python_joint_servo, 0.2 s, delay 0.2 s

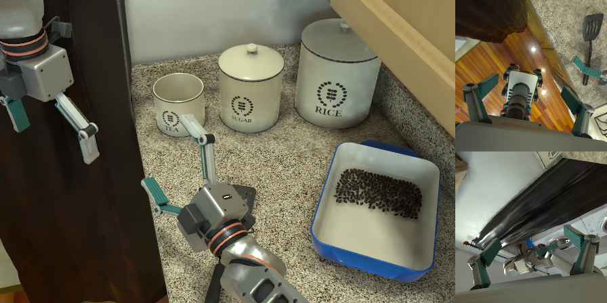R joints -38 113 22 128 55 53 -61, 514 -181 214, 41 88 25, -30 38 -88, 144. L joints 134 7 -90 90 -91 115 -133, 418 -31 233, 0 0 -100, 0 -100 0, 144. Torso joints 230. Camera 39 -581 766, 64 37 -67, 50 -86 0
right.servo_j([-0.666, 1.964, 0.382, 2.234, 0.954, 0.925, -1.073])
right.gripper.move(0.144)
left.servo_j([2.345, 0.116, -1.573, 1.569, -1.580, 2.010, -2.330])
left.gripper.move(0.144)
torso.move(0.230)

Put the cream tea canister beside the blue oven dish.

right.servo_j([-0.553, 1.922, 0.293, 2.239, 0.937, 0.868, -1.063])
left.servo_j([2.351, 0.116, -1.571, 1.568, -1.579, 2.014, -2.332])
torso.move(0.228)
